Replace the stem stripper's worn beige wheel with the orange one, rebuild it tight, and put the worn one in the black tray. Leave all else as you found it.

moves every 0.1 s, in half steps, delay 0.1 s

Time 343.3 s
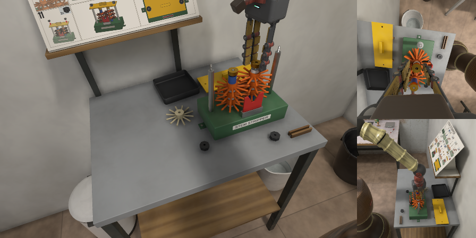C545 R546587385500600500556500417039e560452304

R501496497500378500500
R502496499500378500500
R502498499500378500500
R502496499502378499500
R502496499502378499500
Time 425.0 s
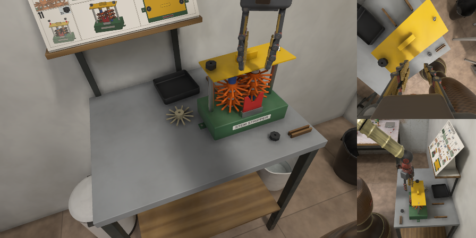C545 R541574362500600500598500479045e560440282

R559580476502388499500e511522534
R552584478502388499500e508530540
R544584479501386497500e506534545
R535588480501386497500e503538552
R526592484502386499500
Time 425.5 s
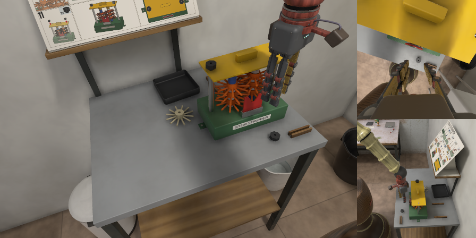C545 R555595357500600500570500572045e563445290

R519594489502386499500
R515594494502390499500
R509578496502412499500
R504558499502438499500
R500530500502468499500
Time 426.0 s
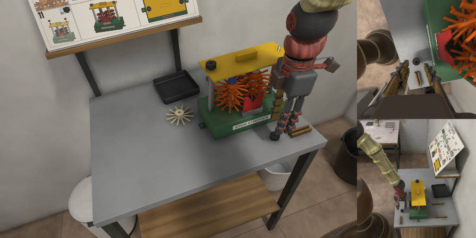C545 R559620355500600500483500598045e564458305

hold
hold
R501496497
R501500497
R502516499
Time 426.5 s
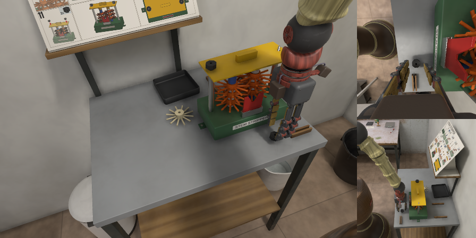C545 R558624356500600501469499595045e563461307

R502532499500502500500
R501536497500504500500
R499528496
R499514496
hold
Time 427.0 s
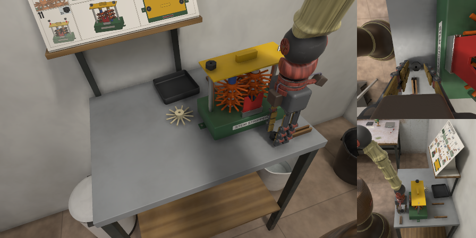C545 R558631356500600500471500596045e563466312

hold
hold
R501498497500500500473
hold
hold
hold
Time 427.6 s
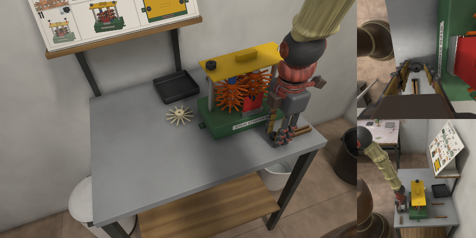C545 R558632355500600501471499596045e563466312

hold
hold
R502496499
hold
hold
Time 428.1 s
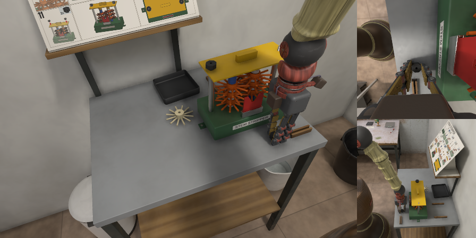C545 R558631355500600501471499596027e563466312

hold
R501494497
R501480497
R502466499
R502458499
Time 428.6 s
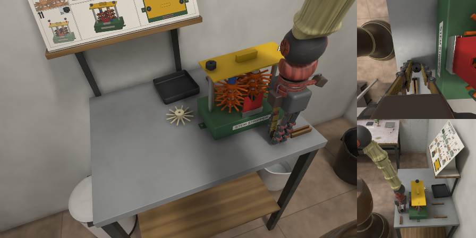C545 R558629355500600501471499596026e563465311

R499462498
R499476498
hold
hold
hold
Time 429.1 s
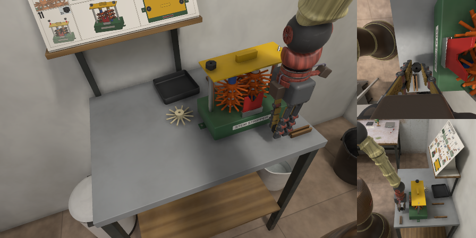C545 R558624355500600501471500596026e563460307

hold
hold
R502468499501494502500
R503436501501486502500
R502406506500480500500
R502396506499476498500
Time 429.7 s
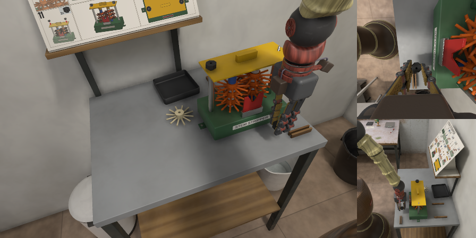C545 R558618356499600501466499594026e564456303

R502390516500474500500
R502392523498474501500
R504394533498474501500
R503394542499472498500
R503398552499472498500
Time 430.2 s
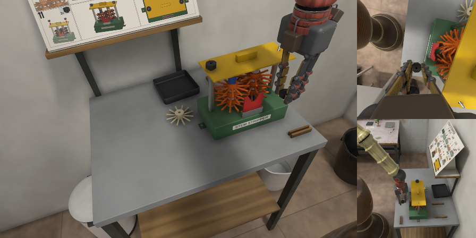C545 R559591360499600501446499584026e566444289

R502406561498474501500
R507420576498474501500
R512432588500474500500
R512454589500474500500
R510476584502478499500
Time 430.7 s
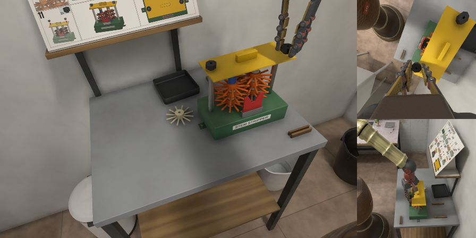C545 R560569377500600500428499569026e566441290

R508504561502482499500
R505526537502486499500
R501530515503492501500
R501524502
R501512497
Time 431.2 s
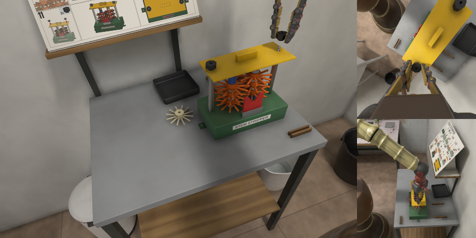C545 R561571392500600500418500558026e567447301

hold
R499498498
hold
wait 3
R499498496
hold
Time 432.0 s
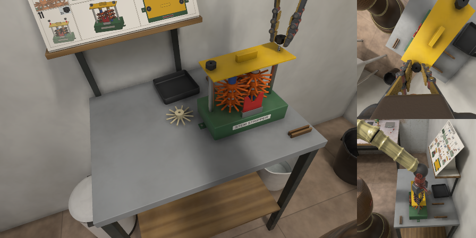C545 R561573392499600501418499558026e567448301

R499496498
hold
hold
R503500497
R503502497500496500500
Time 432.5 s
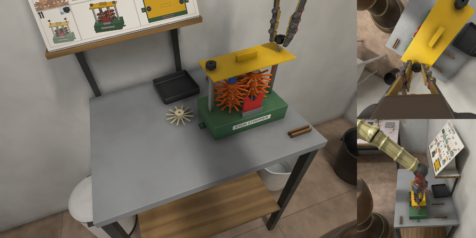C545 R561573392499600501418499558026e567448301

R503504497500484500500
R502504499500470500500
R502506499500462500500
R501506497500462500500
R501506497502462499500
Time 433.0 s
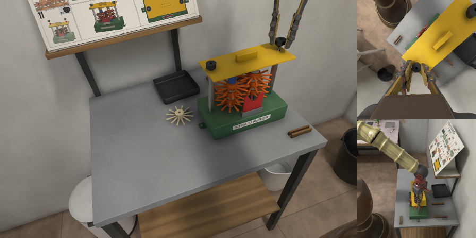C545 R561575392499600500408499539026e567448302

R501504497502464499500
R501502497500476500500
hold
hold
hold
